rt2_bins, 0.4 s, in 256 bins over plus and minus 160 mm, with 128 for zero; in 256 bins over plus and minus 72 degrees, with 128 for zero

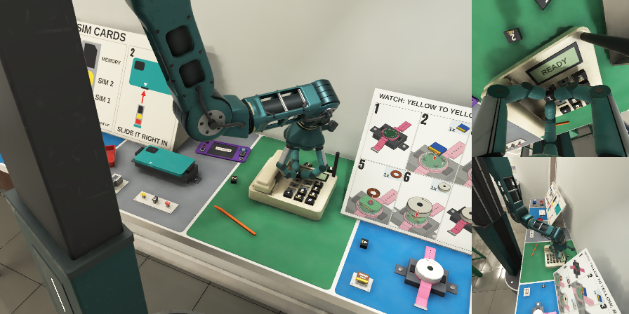R 410 -67 45, -16 -6 -99, -63 -76 15, 16, tips 0 -18 137, 14 8 136, -14 8 136. Base. Camera -268 -554 734, 55 57 -61, 72 -69 0

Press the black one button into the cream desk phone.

0 128 128 127 131 127 129 253 128 128 128 128 128 128 128 128 128 128 128 128
